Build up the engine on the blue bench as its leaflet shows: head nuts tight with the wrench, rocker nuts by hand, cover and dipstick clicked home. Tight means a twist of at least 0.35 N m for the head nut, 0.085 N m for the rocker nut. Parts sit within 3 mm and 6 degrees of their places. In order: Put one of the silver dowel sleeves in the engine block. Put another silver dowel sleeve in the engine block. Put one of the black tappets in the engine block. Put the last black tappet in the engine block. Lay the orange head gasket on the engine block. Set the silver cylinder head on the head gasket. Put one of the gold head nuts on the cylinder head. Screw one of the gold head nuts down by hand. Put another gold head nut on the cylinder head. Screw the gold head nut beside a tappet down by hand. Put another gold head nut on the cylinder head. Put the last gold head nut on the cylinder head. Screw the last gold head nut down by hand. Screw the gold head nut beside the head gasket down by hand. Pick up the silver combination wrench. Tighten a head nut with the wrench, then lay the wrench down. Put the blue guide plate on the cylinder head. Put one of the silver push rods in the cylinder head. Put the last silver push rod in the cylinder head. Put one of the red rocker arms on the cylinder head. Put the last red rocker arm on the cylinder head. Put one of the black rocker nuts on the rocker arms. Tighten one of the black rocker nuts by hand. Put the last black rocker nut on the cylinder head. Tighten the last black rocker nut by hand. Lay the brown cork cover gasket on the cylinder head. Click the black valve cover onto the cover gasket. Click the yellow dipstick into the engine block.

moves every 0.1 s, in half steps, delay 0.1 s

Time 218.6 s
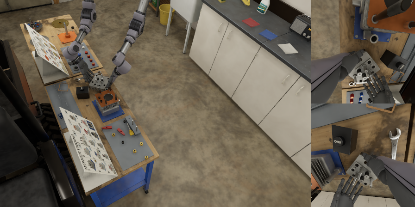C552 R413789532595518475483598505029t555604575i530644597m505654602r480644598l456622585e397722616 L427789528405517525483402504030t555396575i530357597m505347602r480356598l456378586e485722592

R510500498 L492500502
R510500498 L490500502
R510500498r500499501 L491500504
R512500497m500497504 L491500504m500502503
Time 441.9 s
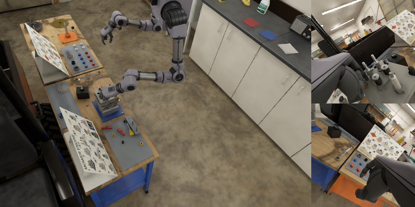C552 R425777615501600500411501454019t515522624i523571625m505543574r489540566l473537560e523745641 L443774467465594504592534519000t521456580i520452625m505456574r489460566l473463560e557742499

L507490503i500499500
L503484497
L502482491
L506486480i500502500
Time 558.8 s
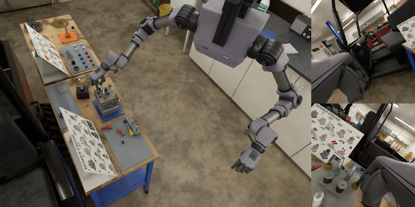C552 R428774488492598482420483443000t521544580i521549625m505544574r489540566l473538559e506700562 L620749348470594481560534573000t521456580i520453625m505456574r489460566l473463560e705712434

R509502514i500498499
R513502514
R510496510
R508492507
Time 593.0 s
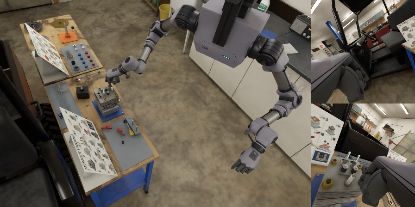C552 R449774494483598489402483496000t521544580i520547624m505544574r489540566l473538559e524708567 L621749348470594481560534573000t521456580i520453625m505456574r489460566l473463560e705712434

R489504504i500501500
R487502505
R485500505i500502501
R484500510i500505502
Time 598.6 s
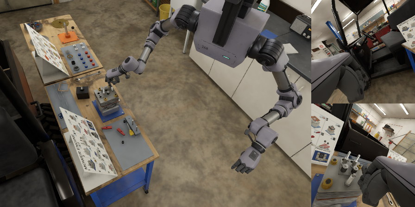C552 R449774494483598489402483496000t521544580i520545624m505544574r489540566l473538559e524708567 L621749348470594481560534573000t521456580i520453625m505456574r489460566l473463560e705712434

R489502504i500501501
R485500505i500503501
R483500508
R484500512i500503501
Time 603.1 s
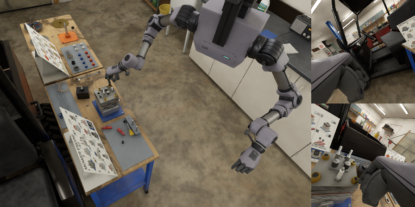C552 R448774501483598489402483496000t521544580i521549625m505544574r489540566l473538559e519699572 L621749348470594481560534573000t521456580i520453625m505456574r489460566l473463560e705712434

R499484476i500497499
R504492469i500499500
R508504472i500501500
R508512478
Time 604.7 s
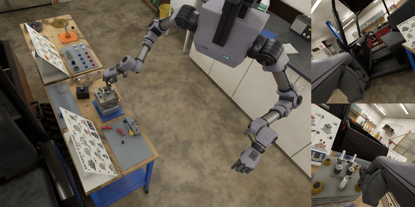C552 R444774497483598489402483496000t521544580i521550625m505544574r489540566l473538559e520705568 L620749348470594481560534573000t521456580i520453625m505456574r489460566l473463560e705712434

R505500515
R509500514i500497499
R514500509i500497499
R515500505
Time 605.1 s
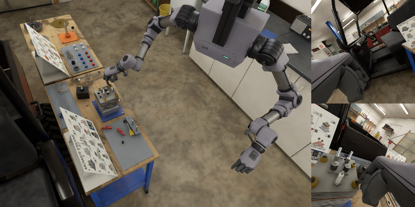C552 R445774500483598489402483496000t521544580i521550626m505544574r489540566l473538559e519702570 L621749348470594481560534573000t521456580i520453625m505456574r489460566l473463560e705712434

R513496505i500497499
R509492504i500497499
R503484497
R497478486i500497499
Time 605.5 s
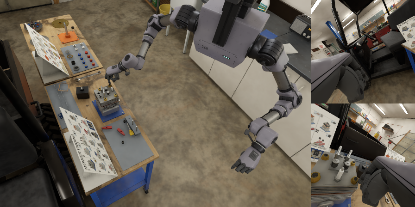C552 R448774501483598489402483496000t521544580i521549625m505544574r489540566l473538559e519699573 L621749348470594481560534573000t521456580i520453625m505456574r489460566l473463560e705712434

R497482474
R503492467i500499500
R508504470
R508512478i500501500
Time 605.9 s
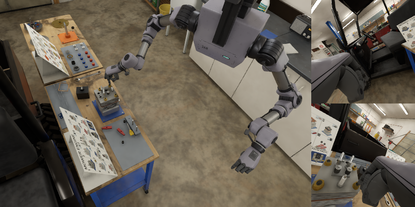C552 R447770497483598489402483496000t521544580i520546624m505544574r489540566l473538559e519701571 L621749348470594481560534573000t521456580i520453625m505456574r489460566l473463560e705712434

R504520489
R502522498
R498514502
R495506505i500502501
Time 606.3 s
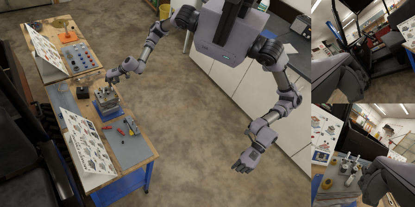C552 R449774494483598489402483496000t521544580i520545624m505544574r489540566l473538559e524708567 L621749348470594481560534573000t521456580i520453625m505456574r489460566l473463560e705712434

R489500504
R485500505i500502501
R481500508i500504501
R481500514
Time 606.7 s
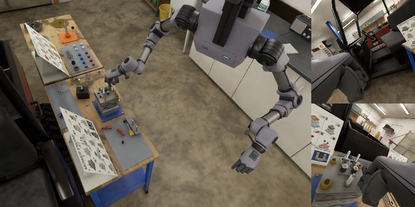C552 R447774494483598488402483496000t521544580i520542622m505544574r489540566l473538559e523708566 L621749347470594481560534573000t521456580i520453625m505456574r489460566l473463560e705712434

R484500520i501508503
R489500525i501510504
R494504530i501509504
R502508528i501508503
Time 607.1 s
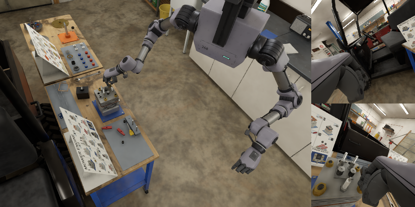C552 R444773495483598488402482496000t521544580i520546624m505544574r489540566l473538559e520705567 L621749347470594481560534573000t521456580i520453625m505456574r489460566l473463560e705712434

R507502515i500505501
R508498510i500496499
R510500510i499494498
R514500507
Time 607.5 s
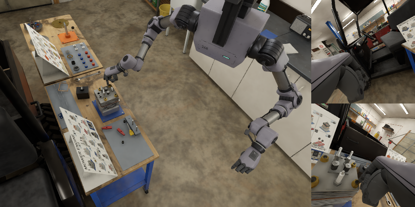C552 R445774500483598489402483496000t521544580i521552626m505544574r489540566l473538559e519702570 L621749348470594481560534573000t521456580i520453625m505456574r489460566l473463560e705712434

R513502505i500496499
R511500504i500497499
R507500505i500497499
R502500508i500499500
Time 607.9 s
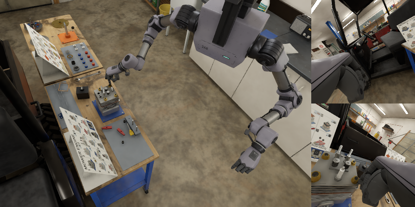C552 R448775501483598489402483496000t521544580i520547625m505544574r489540566l473538559e520700572 L621749348470594481560534573000t521456580i520453625m505456574r489460566l473463560e705712434

Ri500501500
R500500502
hold
hold
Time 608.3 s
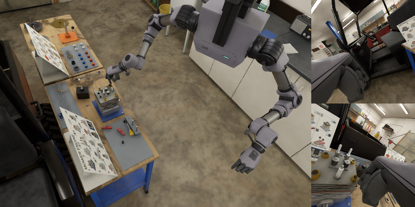C552 R448775502483598489402483496000t521544580i520546624m505544574r489540566l473538559e520699573 L621749348470594481560534573000t521456580i520453625m505456574r489460566l473463560e705712434

R499494496
R498488492
R495482487
R494480483
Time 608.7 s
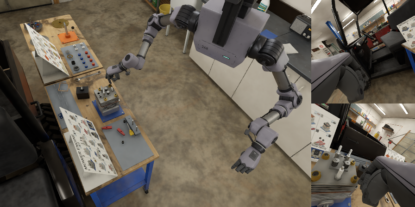C552 R448773501483598489402483496000t521544580i520547624m505544574r489540566l473538559e519698573 L621749348470594481560534573000t521456580i520453625m505456574r489460566l473463560e705712434

R499484476
R504490469
R508504470
R510514478
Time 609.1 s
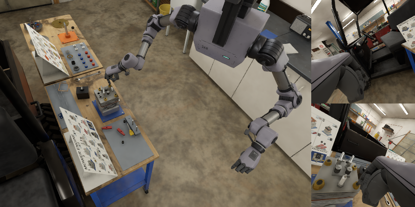C552 R448770497483598489402483496000t521544580i520547624m505544574r489540566l473538559e519701571 L621749348470594481560534573000t521456580i520453625m505456574r489460566l473463560e705712434

R506520489
R502520498
R497514503
R493506506i500503501
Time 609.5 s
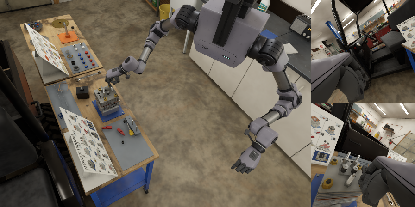C552 R449774493483598489402483496000t521544580i520547624m505544574r489540566l473538559e524709567 L621749348470594481560534573000t521456580i520453625m505456574r489460566l473463560e705712434

R487502507
R481500508i500504502
R480500510
R479500517i501506503
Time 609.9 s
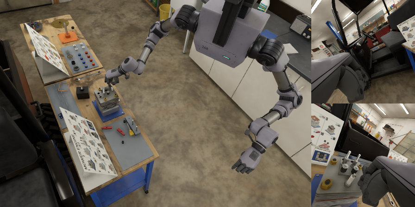C552 R447774493484598488402483496000t521544580i520542622m505544574r489540566l473538559e523708566 L621749347470594481560534573000t521456580i520453625m505456574r489460566l473463560e705712434

R482500522
R484500528i501512505
R485498534i501514506
R488498539i501516506
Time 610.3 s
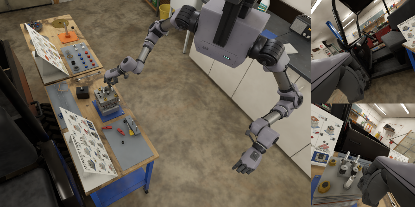C552 R446775493484598487402483496000t521543581i520537620m505544574r489540566l473538559e521707567 L621748347470594481560534573000t521456580i520453625m505456574r489460566l473463560e705712434

R491500545i501518507
R496504546i501517507
R500504547i502520507
R502504549i502519506
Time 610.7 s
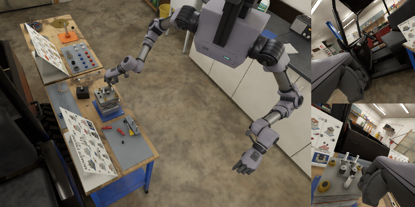C552 R447774494484598485402483495000t521544580i520539621m505544574r489540566l473538559e520704569 L621748346470594481560534573000t521456580i520453625m505456574r489460566l473463560e705712434

R500502549i502518505
R494498550
R489488543i501514503
R483480536i501513503
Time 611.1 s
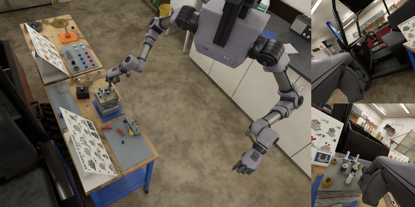C552 R449773494484597484402483495000t521544580i520547625m505544574r489540566l473538559e520702571 L621748346470594481560534573000t521456580i520453625m505456574r489460566l473463560e705712434

R485480517
R495488477i501513503
R510506463i500497499
R510516479i499493498
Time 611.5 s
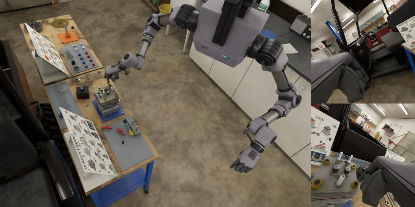C552 R447770497483598489402483496000t521544580i521555627m505544574r489540566l473538559e519701571 L620749348470594481560534573000t521456580i520453625m505456574r489460566l473463560e705712434

R504520491
R501520496i500498499
R497512503
R493506508
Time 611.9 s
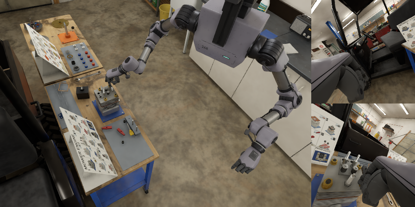C552 R449774493483598489402483496000t521544580i520547625m505544574r489540566l473538559e524709567 L621749348470594481560534573000t521456580i520453625m505456574r489460566l473463560e705712434

R487502507i500502501
R483500508
R482500510
R481500516
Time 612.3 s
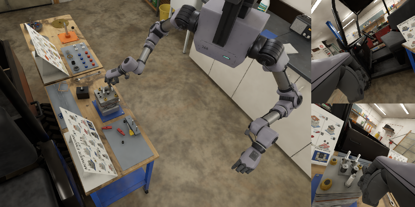C552 R447774493484598488402483496000t521544580i520541622m505544574r489540566l473538559e523708566 L621749347470594481560534573000t521456580i520453625m505456574r489460566l473463560e705712434

R482500522
R489500525i501507502
R496502528i500504501
R502502520i500501500
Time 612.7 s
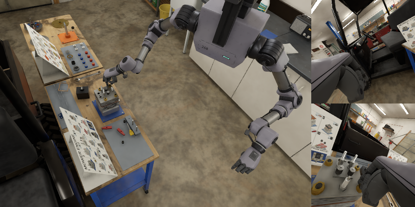C552 R444774496483598489402483496000t521544580i521550625m505544574r489540566l473538559e521706567 L620749347470594481560534573000t521456580i520453625m505456574r489460566l473463560e705712434

R507500515i500499500
R511500512i500498499
R512498510i500497499
R513500505i500496498
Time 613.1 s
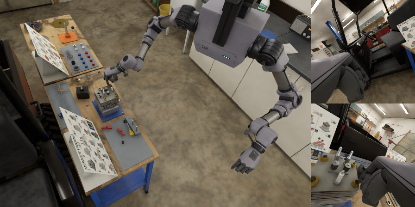C552 R445775500483598489402483496000t521544580i521551626m505544574r489540566l473538559e519702570 L621749348470594481560534573000t521456580i520453625m505456574r489460566l473463560e705712434

R513500505i500497499
R511502506i500495499
R507500505
R501500506
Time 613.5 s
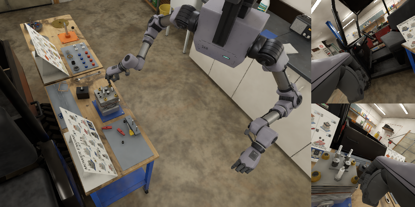C552 R448775501483598489402483496000t521544580i521549625m505544574r489540566l473538559e520700572 L621749348470594481560534573000t521456580i520453625m505456574r489460566l473463560e705712434

hold
hold
hold
R501484514
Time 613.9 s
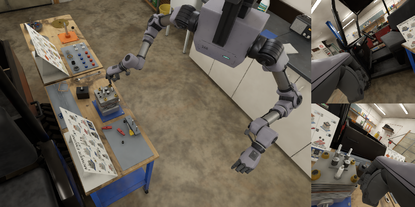C552 R448775502483598489402483496000t521544580i520547624m505544574r489540566l473538559e520699573 L621749348470594481560534573000t521456580i520453625m505456574r489460566l473463560e705712434

R502472526500502500500
R498478539500512498500
R497494544497524497500
R497510546497530495500
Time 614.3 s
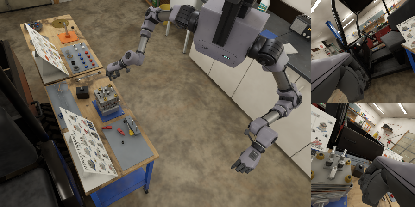C552 R448771507483598489401483499000t521544580i520547624m505544574r489540566l473538559e512688576 L620749348470594481560534573000t521456580i520453625m505456574r489460566l473463560e705712434

R498516547497534495500
R500520547495536495500
R503520544497536495500
R503522544497536495500
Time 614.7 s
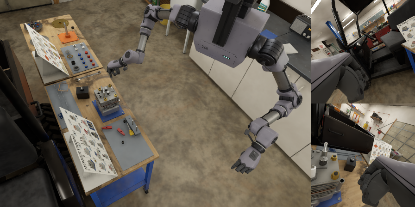C552 R448774516484598490403487522000t521544580i520547624m505544574r489540566l473538559e512686577 L621749348470594481560534573000t521456580i520453625m505456574r489460566l473463560e705712434

R505522544497534495500
R508522545499534494500
R508520545499536496500
R511522543497536497500
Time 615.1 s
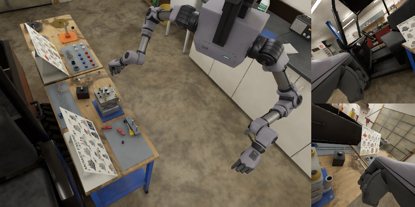C552 R449778526486599491412491546000t521544580i520547624m505544574r489540566l473538559e515689577 L621749348470594481560534573000t521456580i520453625m505456574r489460566l473463560e705712434

R513524542499536496500
R515522542499534494500
R517522539499536494500
R517522539499536496500
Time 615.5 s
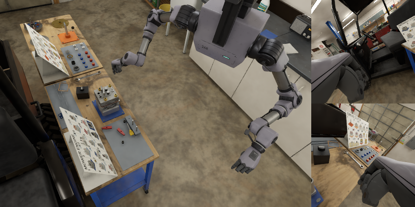C552 R451783534487599493426495567000t521544580i520547624m505544574r489540566l473538559e518693577 L621749348470594481560534573000t521456580i520453625m505456574r489460566l473463560e705712434

R518524537501536496500
R520522535501534494500
R519520533501536494500
R521522532501536494500
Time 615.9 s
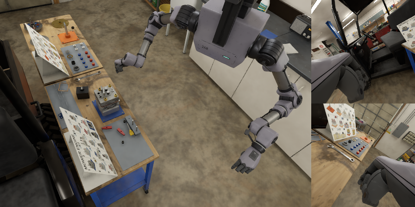C552 R455788542489599496445497584000t521544580i520547624m505544574r489540566l473538559e520696575 L621749348470594481560534573000t521456580i520453625m505456574r489460566l473463560e705712434

R524522528501536496500
R523522524501536496500
R525522521501536494500
R522522518501536494500
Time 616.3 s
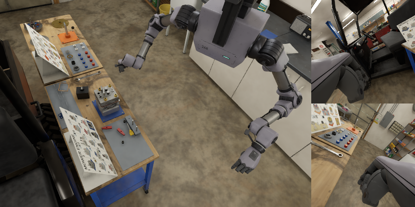C552 R460792548491600498469499595000t521544580i520547624m505544574r489540566l473538559e522700573 L621749348470594481560534573000t521456580i520453625m505456574r489460566l473463560e705712434

R521520514501534494500
R522522510501536494500
R519520504501534494500
R516516501501530494500
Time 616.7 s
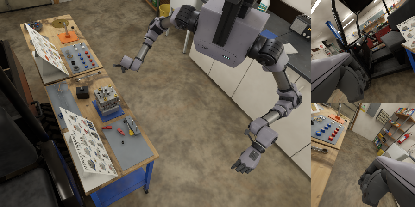C552 R465797552495600500494500600000t521544580i520547624m505544574r489540566l473538559e522704570 L621749348470594481560534573000t521456580i520453625m505456574r489460566l473463560e705712434

R512514497499526494500
R510510498499522494500
R505506497499516496500
R502504498
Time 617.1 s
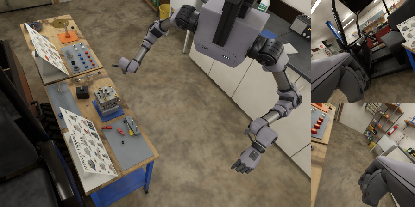C552 R468800551500600500513500599000t521544580i520547624m505544574r489540566l473538559e521708566 L621749348470594481560534573000t521456580i520453625m505456574r489460566l473463560e705712434

hold
R500500500
hold
Ri500501500
Rt500500508i501509503
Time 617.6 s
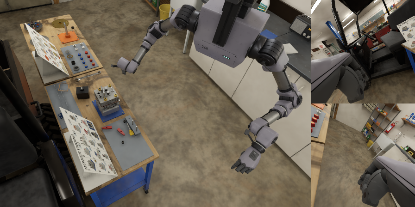C552 R468800551500600500516500599000t521544580i520547624m505544574r489540566l473538559e521708565 L621749348470594481560534573000t521456580i520453625m505456574r489460566l473463560e705712434

Rt498492529i503528505
Rt495468542i504543503
Rt495449534i504541499
Rt496455515i503534495
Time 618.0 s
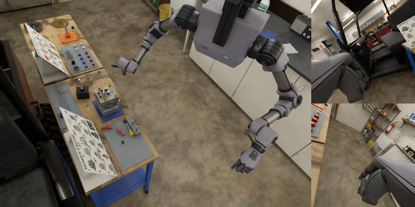C552 R468800551500600500516500599006t519536609i523571629m505544574r489540566l473538559e521708565 L621749348470594481560534573000t521456580i520453625m505456574r489460566l473463560e705712434

Rt499472500
Rt500489497
Rt500495499
B500499500
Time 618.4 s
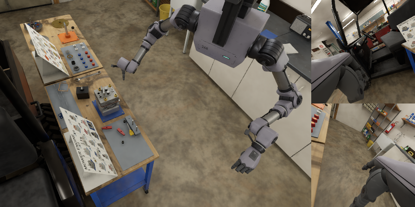C552 R468800551500600500516500599067t516490624i526602626m505544574r489540566l473538559e521708565 L621749348470594481560534573000t521456580i520453625m505456574r489460566l473463560e705712434

B497495503
B493488510
B488479518
B483470524
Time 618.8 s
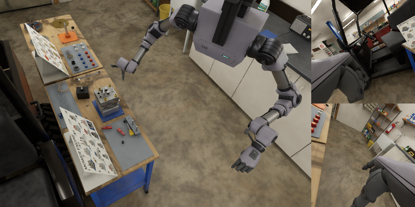C552 R467800551500600500515500599070t515487623i526602625m505544574r489540566l473538559e519708566 L621749350470594481559534573000t521456580i520453625m505456574r489460566l473463560e705712437

B479461530
B475453536
B472448541
B470443545
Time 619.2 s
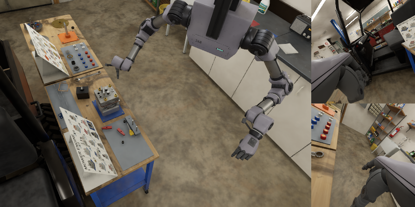C552 R453800555500600500507500600070t515488623i526602625m505544574r489540566l473538559e505708574 L624749367472594479553534578000t521456580i520453625m505456574r489460566l473463560e701712461

B468440548
B467437550
B467436551
B467438550
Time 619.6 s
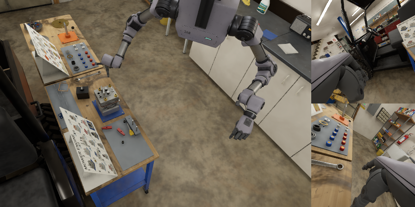C552 R432800558500600500493500600070t515488623i526602625m505544574r489540566l473538559e480708583 L627749395475594475542534584000t521456580i520453625m505456574r489460566l473463560e690712498

B468439550
B470443546
B472448541
B474452538
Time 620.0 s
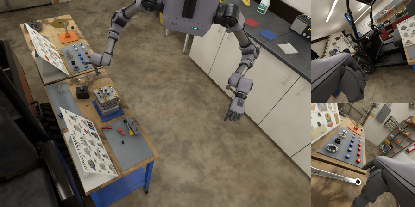C552 R410800558500600500479500598070t515488623i526603625m505544574r489540566l473538559e454708589 L626749423479594472529534589000t521456580i520453625m505456574r489460566l473463560e673712534

B478460532
B482467526
B487477518
B492486512
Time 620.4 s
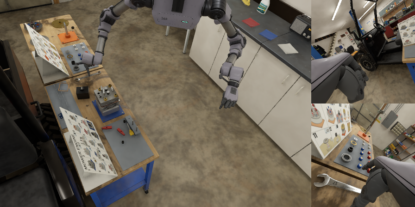C552 R394800556500600500470500595070t515488623i526603625m505544574r489540566l473538559e435708592 L622749443482594470521534592000t521456580i520453625m505456574r489460566l473463560e659712558

hold
hold
hold
hold
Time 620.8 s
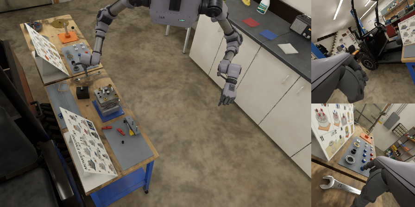C552 R391800554500600500468500595070t515488623i526603625m505544574r489540566l473538559e431708592 L622749446483594469519534592000t521456580i520453625m505456574r489460566l473463560e656712563

hold
hold
Rt500503501i500501500
R500506500t500506501i500497500
R500512500t499509501i499493500
